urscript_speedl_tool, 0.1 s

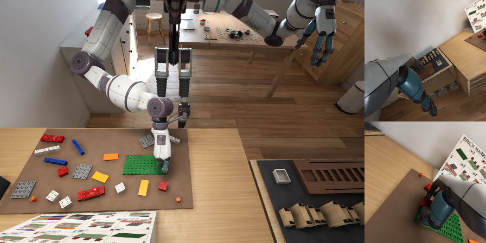R -36 710 386, 0 100 -4, -1 -4 -100, 13, tips 25 35 134, 26 81 137, 9 55 81. L 552 336 721, 0 100 0, -6 0 100, 119, tips 21 13 152, 30 -130 154, 6 -130 154. Base. Camera 748, 4 74 67, 100 -6 0

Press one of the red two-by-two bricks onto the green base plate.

speedl(in_tool([-0.012, -0.008, 0.014, 0.00, 0.00, 0.04]), a=5) # right
rq_move(255) # right
set_thumb([0.000, 0.000, 0.000]) # right
set_index([0.000, 0.000, 0.000]) # right
set_middle([0.000, 0.000, 0.000]) # right
speedl(in_tool([0.000, 0.000, 0.000, 0.00, 0.00, 0.00]), a=5) # left
rq_move(0) # left
set_thumb([0.000, 0.000, 0.000]) # left
set_index([0.000, 0.000, 0.000]) # left
set_middle([0.000, 0.000, 0.000]) # left
set_base([0.000, 0.000, 0.00])
